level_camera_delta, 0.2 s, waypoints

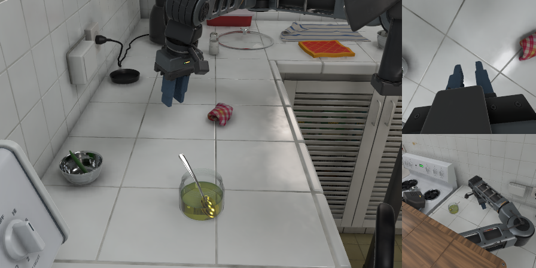R -62 403 855, -16 98 14, 73 3 68, 25. Camera 1432, 0 51 86, 100 -1 0

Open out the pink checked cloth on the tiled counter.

R540498532496504494503
